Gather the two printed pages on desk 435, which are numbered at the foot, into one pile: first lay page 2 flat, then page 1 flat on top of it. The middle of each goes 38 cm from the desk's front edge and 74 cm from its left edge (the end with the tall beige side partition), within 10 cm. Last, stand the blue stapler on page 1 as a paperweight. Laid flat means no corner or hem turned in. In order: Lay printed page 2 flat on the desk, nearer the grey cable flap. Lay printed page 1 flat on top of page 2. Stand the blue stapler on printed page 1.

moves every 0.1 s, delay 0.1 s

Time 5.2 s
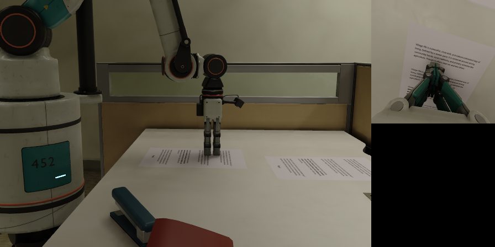C511 R519574524500600500496500400000e468418516

R503502457500507500500
R502502451499507500500
R501502449499508500500
R499502448499508500500
R496502448499507500500
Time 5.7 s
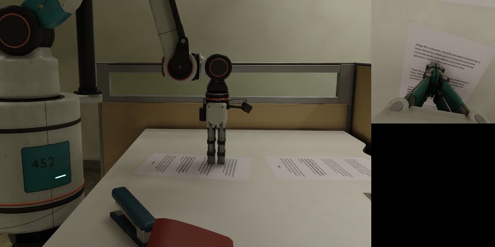C511 R521574500500600501483501401000e469418502

R494502448499506500500
R493502448499505500500
R493502448499504500500
R495502448499504500500
R501502448499503500500
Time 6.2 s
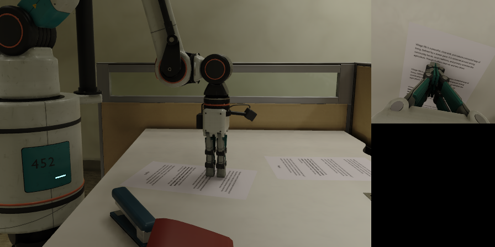C511 R518574472500600501474501404000e467418486

R508502450
R520502455499499500500
R532502462499497500500
R541502471499494500500
R544502477499492500500
